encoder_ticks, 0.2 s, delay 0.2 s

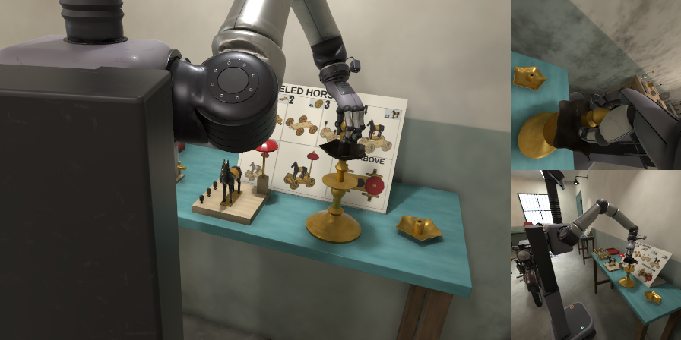R joints 133 6 -21 83 -16 -77 139, 434 -362 241, 0 0 -100, -89 -47 0, 35, tips 12 16 104, 18 63 106, 4 64 105, -10 64 103. Torso joints 837. Base. Camera -431 -215 566, 90 5 -44, 7 -100 4
3557,2112,1810,2991,1867,1177,3625,35,12,16,104,18,63,106,4,64,105,-10,64,103,837,0,0,2048

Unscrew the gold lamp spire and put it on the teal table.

3557,2112,1810,2992,1867,1177,3624,23,13,21,104,18,55,106,4,57,105,-10,56,103,837,0,0,2048
